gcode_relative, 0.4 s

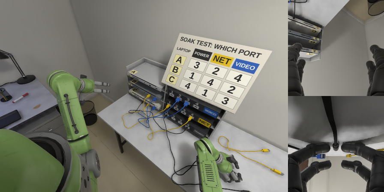R 512 -297 816, 13 -78 -61, 99 17 0, 18, tips 19 -17 130, 18 17 130, -18 17 131, -18 -17 131. L 497 519 1111, 71 25 -66, -34 94 0, 126, tips 19 74 147, 18 -74 147, -18 -74 147, -18 74 147. Base. Head 25 41. Camera 109 37 1539, 68 32 -66, 42 -91 0

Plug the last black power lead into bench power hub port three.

T1 G91 G1 X0.0 Y0.0 Z0.0 A0.0 B0.0 C0.0 S13.0
T1 M100 (thumb) 0.0 3.0 0.7
T1 M100 (index) 0.0 -3.5 0.3
T1 M100 (middle) 0.0 -3.6 -0.1
T1 M100 (ring) 0.0 3.6 -0.1
